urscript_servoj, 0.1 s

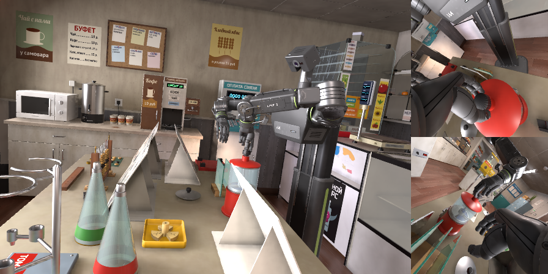R joints 79 59 -85 124 93 -41 -15, 432 -80 273, 8 20 -98, 26 94 21, 30, tips 13 18 104, 18 61 106, 4 60 105, -10 61 102, -23 62 92. L joints 110 43 -115 105 127 -71 -83, 435 142 272, 14 15 -98, 66 72 21, 31, tips 11 -15 105, 20 -58 105, 5 -60 105, -9 -36 47, -18 -35 43. Torso joints 761. Base. Camera 1070 1095 508, -41 -90 -17, -91 40 11
servoj([1.3840, 1.0360, -1.4777, 2.1653, 1.6220, -0.7177, -0.2621]) # right
rq_move(160) # right
set_thumb([0.013, 0.018, 0.104]) # right
set_index([0.018, 0.061, 0.106]) # right
set_middle([0.004, 0.060, 0.105]) # right
set_ring([-0.010, 0.061, 0.102]) # right
set_little([-0.023, 0.062, 0.092]) # right
servoj([1.9196, 0.7472, -2.0096, 1.8256, 2.2210, -1.2377, -1.4466]) # left
rq_move(156) # left
set_thumb([0.011, -0.015, 0.105]) # left
set_index([0.020, -0.058, 0.105]) # left
set_middle([0.005, -0.060, 0.105]) # left
set_ring([-0.009, -0.036, 0.047]) # left
set_little([-0.018, -0.035, 0.043]) # left
set_torso([0.761])
set_base([0.000, 0.000, 0.0000])

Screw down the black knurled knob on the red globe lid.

servoj([1.3853, 1.0358, -1.4768, 2.1650, 1.6237, -0.7190, -0.2621]) # right
set_thumb([0.013, 0.017, 0.105]) # right
set_index([0.017, 0.061, 0.106]) # right
set_little([-0.024, 0.062, 0.091]) # right
servoj([1.9856, 0.8088, -2.0794, 1.9144, 2.1552, -1.0379, -1.0245]) # left
rq_move(129) # left
set_thumb([0.012, -0.010, 0.105]) # left
set_index([0.020, -0.065, 0.105]) # left
set_middle([0.005, -0.066, 0.105]) # left
set_ring([-0.009, -0.035, 0.048]) # left
set_little([-0.018, -0.034, 0.044]) # left
